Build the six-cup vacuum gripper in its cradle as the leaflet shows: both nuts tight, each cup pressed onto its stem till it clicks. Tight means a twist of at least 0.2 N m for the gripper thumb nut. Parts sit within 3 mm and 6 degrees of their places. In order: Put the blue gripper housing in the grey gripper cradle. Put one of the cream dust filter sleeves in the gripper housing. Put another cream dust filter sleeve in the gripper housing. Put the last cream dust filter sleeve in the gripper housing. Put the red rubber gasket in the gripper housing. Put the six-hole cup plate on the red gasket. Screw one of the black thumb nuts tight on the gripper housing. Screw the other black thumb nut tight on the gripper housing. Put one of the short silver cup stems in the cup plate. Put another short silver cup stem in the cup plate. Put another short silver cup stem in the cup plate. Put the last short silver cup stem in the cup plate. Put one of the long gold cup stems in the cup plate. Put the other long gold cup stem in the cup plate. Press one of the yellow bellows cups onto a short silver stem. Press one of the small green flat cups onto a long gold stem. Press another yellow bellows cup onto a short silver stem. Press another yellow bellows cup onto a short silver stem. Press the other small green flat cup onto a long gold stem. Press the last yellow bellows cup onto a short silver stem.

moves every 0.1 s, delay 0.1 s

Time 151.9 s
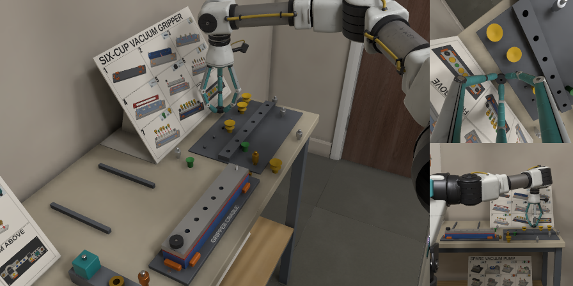C535 R500654518500600500500500400022t500482699i515508699m485508700e577570468

R506478448500464500500t500510497
R507483441500460500500
R507488438500458500500
R507489437499458500500
R507490437499458499500
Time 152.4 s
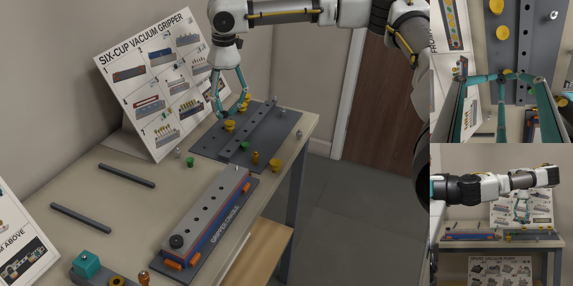C535 R502645492499600501560501420021t500483699i514508699m485509700e592567468

R506489437499458499500e513498499
R506489437499459500500e511498499
R507489437499459500500e509498499
R507491437499459499500e506498500
R507490438499458499500e503496500
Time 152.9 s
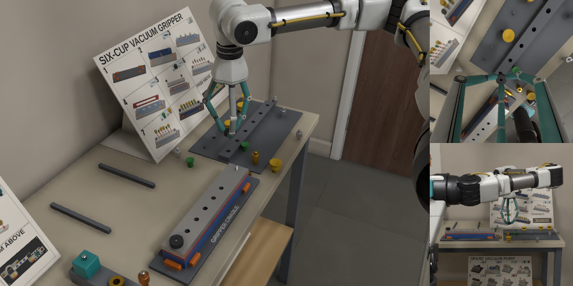C535 R505641464500600501596501473021t500483699i514508699m485509700e597566467

R506491439499459500500
R506492443500462500500
R505496453500469500500
R504501466499478499500
R502503480499487500500
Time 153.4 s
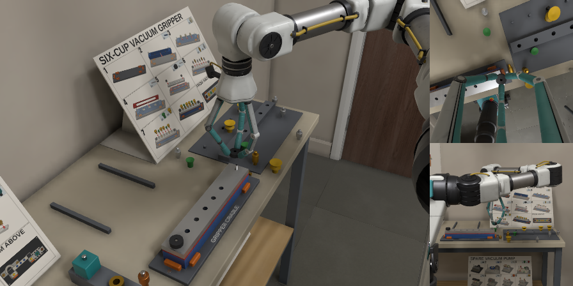C535 R507639443500600501597500523021t500483699i514508699m485509700e595565467

R501503491
R501502497499499500500
hold
hold
hold
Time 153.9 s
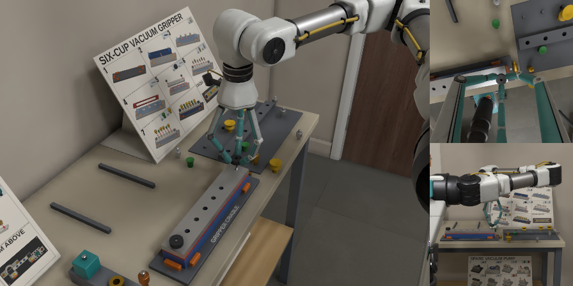C535 R507641439500600500595500531021t500483699i514508699m485509700e595565468

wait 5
R500500499501500500500
R501501499502500501500
R501502499
R501502499
R500502499
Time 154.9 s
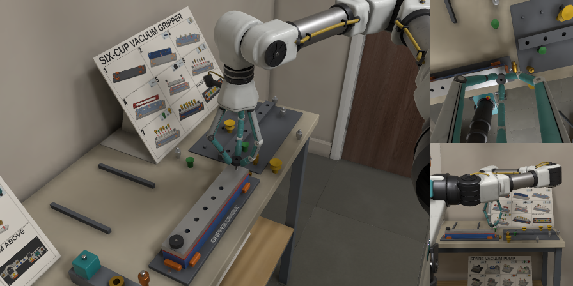C535 R507641440499600501595500531021t500483699i514508699m485509700e595566468

R500503498
R500503498
R501503498
R500503499
R500503499
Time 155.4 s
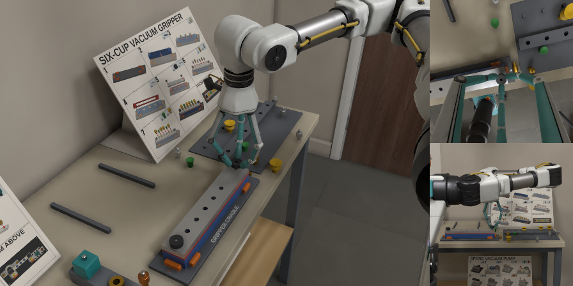C535 R507643439499600501595500531021t500483699i515508699m485509700e595566468

R500503499
hold
R500500499500500501500
hold
hold
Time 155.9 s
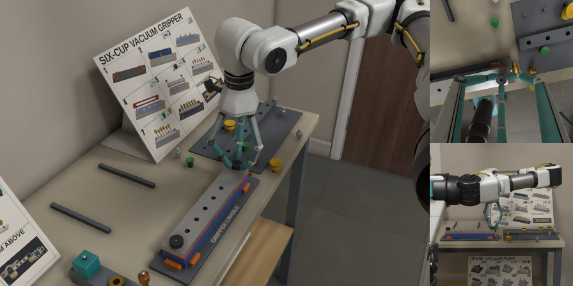C535 R507644440499600501595501531021t500483699i514508699m485509699e595567468

R500499499500523500500t500511496i484490494m517489493e502498500
R500499499500546500500t500514495i481488492m521487491
R500499499499562501500t500515495i480488492
R500499499499566501500i479488492e503501500
R500499499499567501500m520486491
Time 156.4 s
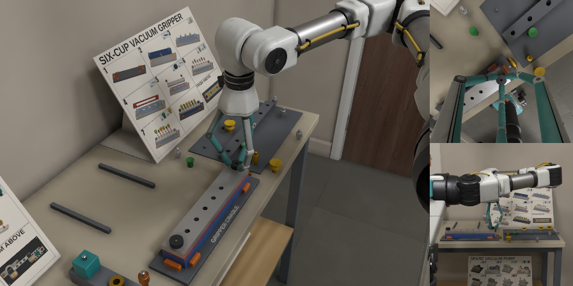C535 R507644440499600501594502467021t500483698i515508699m486509699e595567468

R500499499500568501500
R500499499500568501500e502500500
R500499499499568501500
R500499499499567501500
R500499499499567501500e502499500
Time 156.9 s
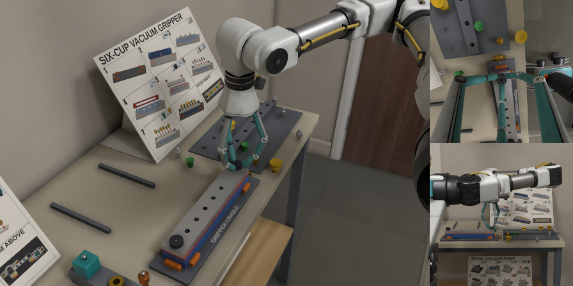C535 R507644439498600501519501402021t500483698i515508699m486509699e595566468

R500499499499567501500
R500499499499567501500
R500500499499567501500i478490492e502500500
R500499499499568501500
R500499499499568501500
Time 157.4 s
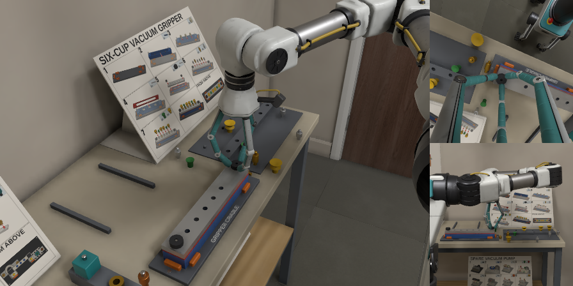C535 R507644440498600501425500434021t500483698i515508699m486509699e595566468

R500500499499568501500e502499500
R500499499499567501500
R500499499499567501500
R500499499499567501500
R500499499499567501500e501499500
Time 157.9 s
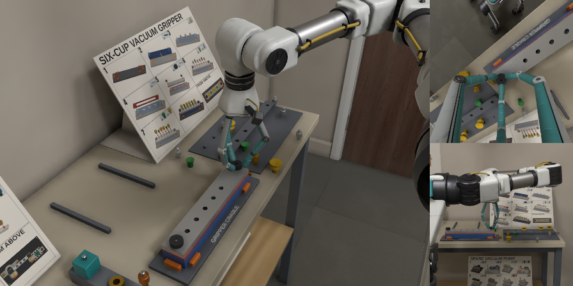C535 R507645440498600501405498532021t500483698i515508699m486509699e595566468

R500499499499567501500
R500499499499568501500
R500499499499568501500
R500499499499568501500e502500500
R500499499499567501500
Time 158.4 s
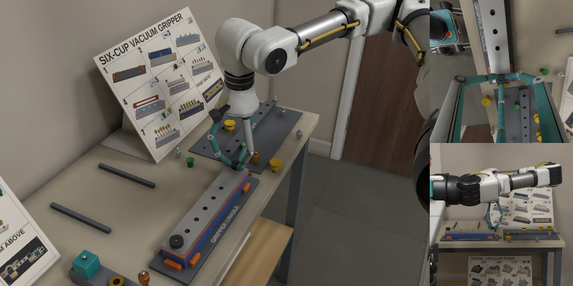C535 R507645440499600501480499598021t500483698i514508699m486508699e595565468

R500499499499567501500
R500500499499567501500e502500500
R500499499499564501500
R500499498500544501500
R500499498500522500500
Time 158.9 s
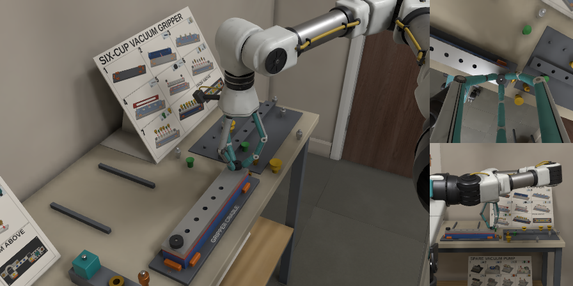C535 R507645440498600501569500573021t500483698i514509699m485509699e595565467

hold
hold
hold
R501499498500497500500t500511497i484491494m515489494
R501499497500490500500t500504499i495497498m505496498
R501499497501471500500t500499500i501500500m499500500
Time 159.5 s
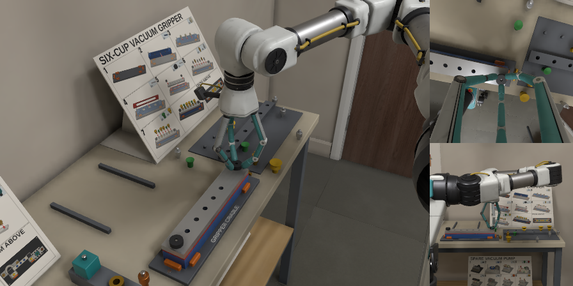C535 R507645440499600501572500569021t500483698i514509699m485509699e595565467

R501500497501451500500t500499500i501500500m499501500e503500500
R501500498501438499500t500498500i501500500m499501500
R500499499501434499500t500498500i501500500m498502500
R500499499501433499500t500497500i502500500m498502500
R500499499501433499500t500499500e504501501
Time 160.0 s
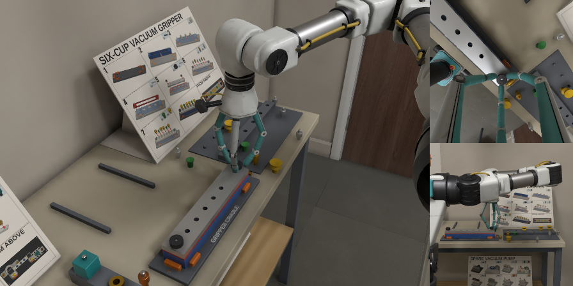C535 R507645439499600501510499599027t500481699i517511700m483510699e595565467

R501499499501433499500t500499500i503501500m498501500
R500499498501433499500t500499501
R500499498501432499500t500498501m499501500e501501500
R500499499501432499500
R500499499501432499500t500499500
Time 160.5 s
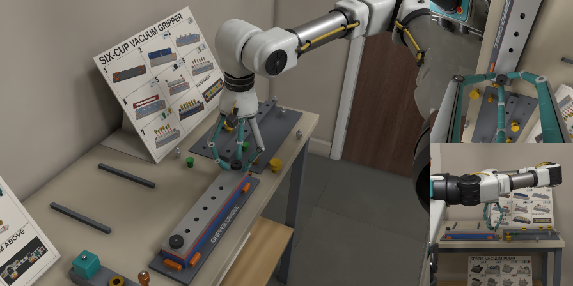C535 R507645439499600501419498559033t500478699i520512700m480511699e595565468

R500499499501433499500t500499500
R501499499501433499500e502502500
R501499499501433499500
R501498498501432499500e503499500
R500499498501432499500
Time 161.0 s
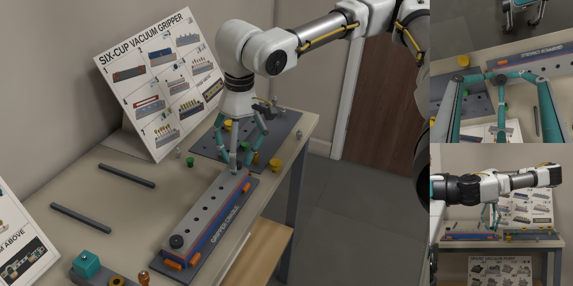C535 R507645439499600501413500450034t500477700i520512700m480512699e595566468

R500499498501432499500
R500500499501433499500e501501500
R500499499501433500500
R500499499501433500500
R501499498501433499500
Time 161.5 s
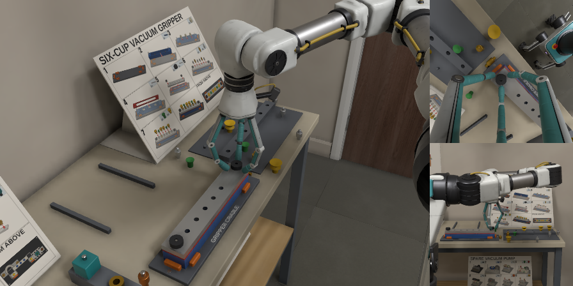C535 R507645439499600501489501401034t500477700i520512700m480512699e595566468

R501499499501432499500e502500500
R500499499501432499500
R500498499501433500500
R500499498501433500500
R501499498501433500500e504501500
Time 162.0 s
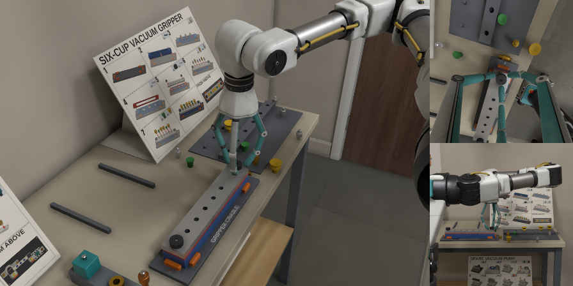C535 R507645439499600501586502450034t500477700i520512700m480512699e595567468

R501499498502432499500
R500499499502436499500
R500499499501456499500
R500499499500478500500
hold
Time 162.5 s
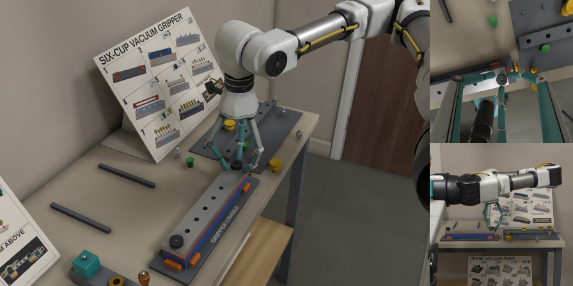C535 R507646439499600501594500535034t500477700i520512700m480512699e595567468

hold
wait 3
Rt500505500i495497500m504497500
R501499499500501500500
R501499499500504500500t500505500i495497500m504497500
R501499499500510500500t500505500i499499500m504498500
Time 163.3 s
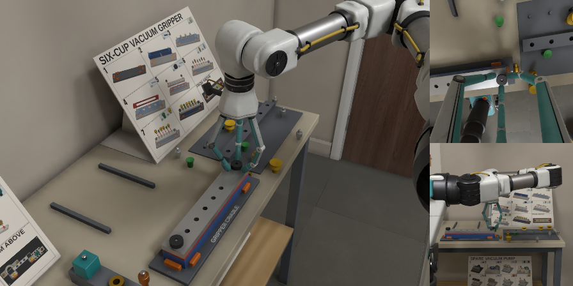C535 R507646439499600501593501537025t500481700i517510700m484509699e595567468

R500498498500528500500t500501500m504498500e501498500
R500499498500548501500t500502499i497498499m502499499
R500499499499561501500t500508497i488494496m508494497
R501499499499566501500t500514495i480490492m515489493e503501500
R501499499499567501500t500517494i476488490m519486491
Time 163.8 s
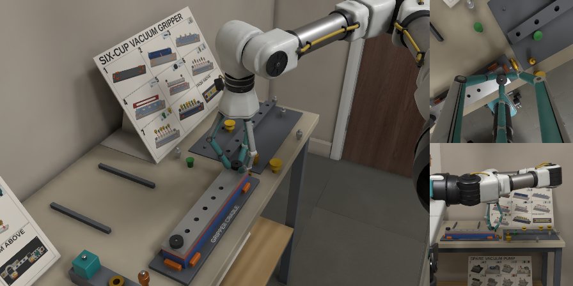C535 R507646439498600501598502478022t500483699i516508700m486509699e595567468

R500498498499567501500i477489491m520487491
R500498498499567501500i478489492e502500500
R500498498499568500500m519488492
R500498498499568500500e500498500
R500498498499568501500
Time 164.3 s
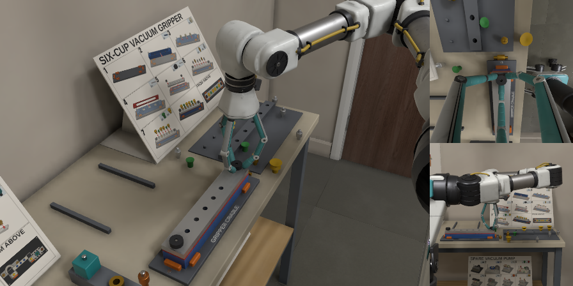C535 R507646439498600501540502408021t500483699i515508699m486508699e595567468

R501498498499568501500
R501498498499567501500e504499500
R500498498499567501500
R500498498499567501500
R500498498499568501500e502500500
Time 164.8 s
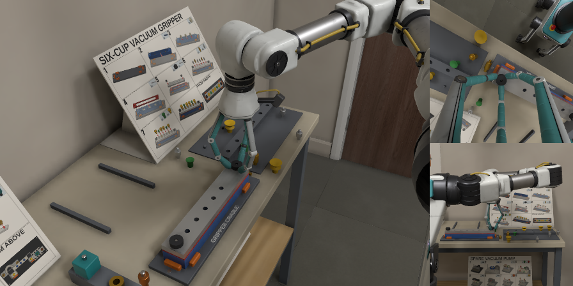C535 R507646439499600501433500426021t500483699i515508699m486508699e595566468

R500498498499568501500
R500498498499568501500
R500498498499568501500e502500500
R500498498499568501500
R500498498499567501500i480489492m521487491
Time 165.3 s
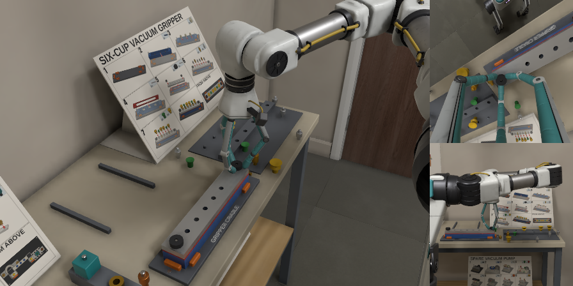C535 R507646439499600501402498522021t500483699i514509699m485508699e595566468

R500498498499567501500e503499500
R500498498499567501500
R500498498499568501500
R500498498499568501500
R500498499499568501500e503500500
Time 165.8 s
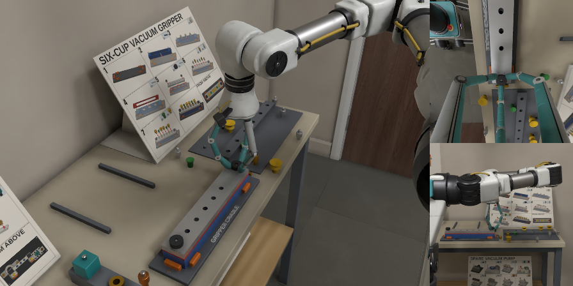C535 R507646439499600501460498592021t500484699i514509699m485508699e595565468

R500498499499568501500
R500498498499567501500
R500498498500564501500i480487492m521488491e501500500
R500498498500544500500
R500498498500522500500
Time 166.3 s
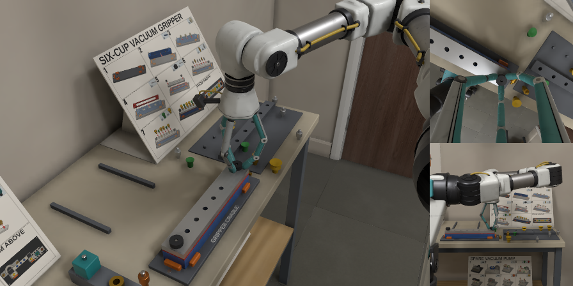C535 R507646439499600501558500581021t500484699i514509699m485508699e595565468

hold
hold
hold
R500498499500497500500t500511497i484491494m515489494
R501498499500490500500t500504499i494497498m505496498
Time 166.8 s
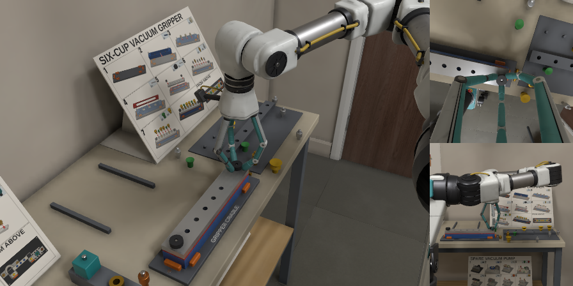C535 R507646439499600501572500569021t500484699i515509700m486509699e595565468

R501498499501471500500t500499500i501500500m500501500
R500498499501452500500t500499500i502500500m499501500
R500499499501439499500t500499500i502500500m499502500e501500500
R500499499501434499500t500498500i502501500m499502500
R501499499501432499500t500497500i503502500m498502500
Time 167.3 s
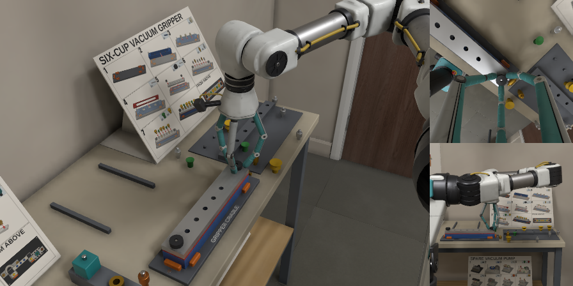C535 R507646439499600501511499599027t500481699i517510700m483510700e595565468

R501499498501432499500
R501499498501433499500i503501500e502500500
R500499499501433499500t500499500m499500500
R500498499501433499500t500499500i501500500m499500500
R500499499501432499500
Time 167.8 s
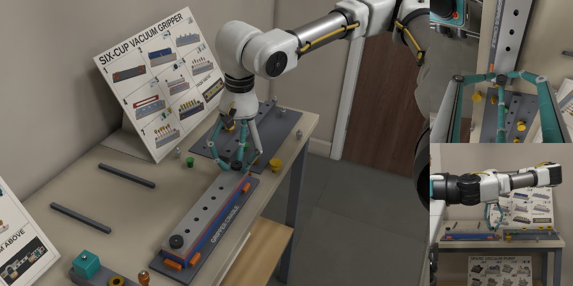C535 R507646439499600501419498559033t500478699i521512700m480511700e595566468

R500499499501432499500t500499501
R501499499501432499500e502500500
R501498499501433499500t500499500
R500498498501433499500
R500498498501433499500e501500500
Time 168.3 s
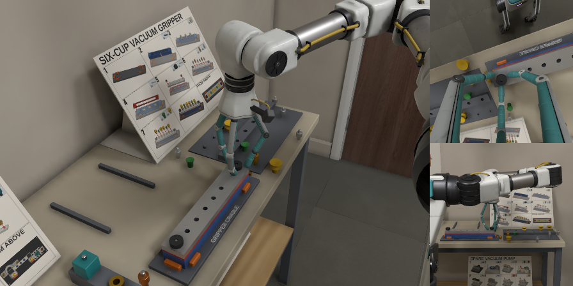C535 R507646439499600501405499469034t500477700i521512700m480512700e595566468

R500499498501432499500
R500499499501432500500
R501499499501433499500e502502500
R501499499501433499500
R500498498501433499500
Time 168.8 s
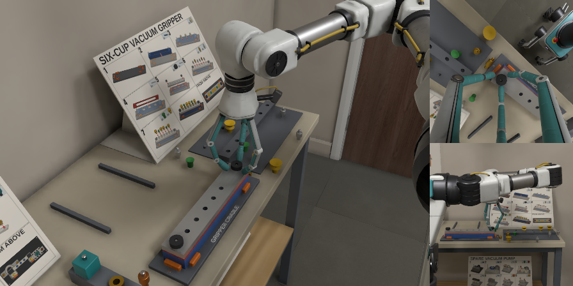C535 R507646439499600501479501402034t500476699i521512700m480512700e595566468

R500499498501432499500e501499500
R500499499501432500500
R501499499501432500500
R501499499501433500500
R501499499501433499500e501501500
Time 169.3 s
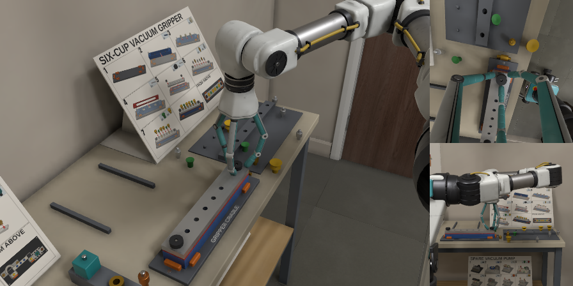C535 R507646439499600501581502441034t500476699i521512700m480512700e595567468

R500498498502433499500
R500498498502432500500
R500498498501436500500
R501499499500456500500e502500499
R500499499500478499500
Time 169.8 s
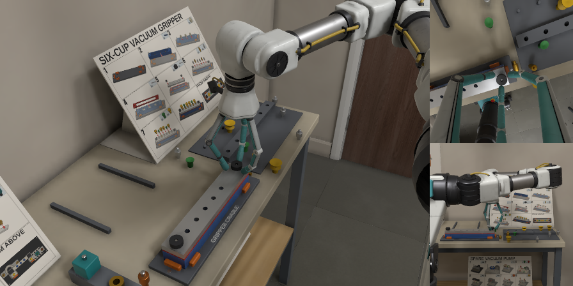C535 R507646439499600501595501532034t500476699i521512700m480512700e595567468

hold
hold
hold
hold
hold
Rt500505500i494497500m505497500
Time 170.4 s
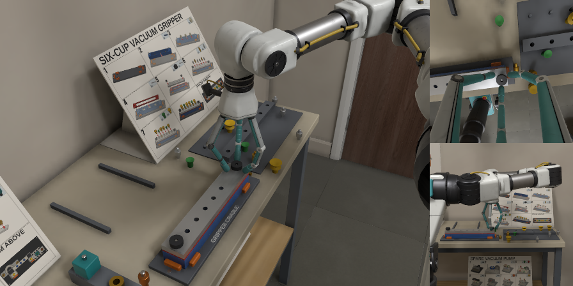C535 R507646439499600501593500538034t500476699i521512700m480512700e595566468

R501499499500502501500
R501499499500504501500t500505500
R501498499500509500500t500505500m505497500
R500498498500528500500t500501500m501500500
R500499498500548500500t500506498i490495497m508495497
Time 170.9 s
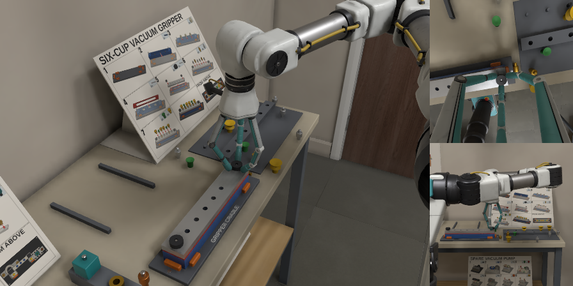C535 R507646439499600501595501530024t500482700i517509700m485509700e595567468

R500499499500561501500t500511496i482491493m515490493
R500499499499566501500t500514495i478489491m518487492e502499500
R500499499499567501500
R500498499499568501500m518488492
R500498498499568501500t500515495i478489491m520487491
